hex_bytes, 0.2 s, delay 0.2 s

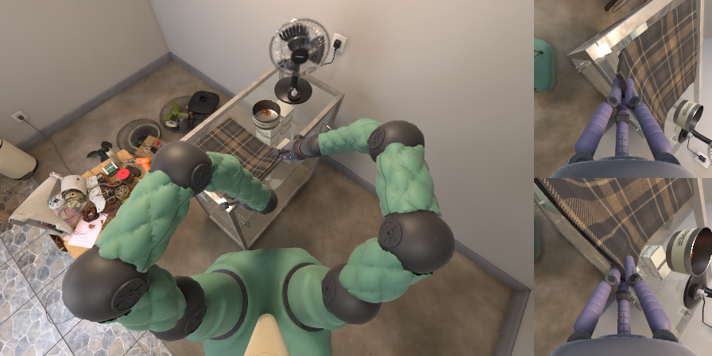R 54 852 555, -53 77 35, -57 -63 53, 7. L -117 852 357, -46 79 40, -60 -61 52, 6. Camera 924, 0 89 46, 100 0 0

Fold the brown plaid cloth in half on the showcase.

8358DA6AD95D89084BF4D7FC8DD69F98680B820F34
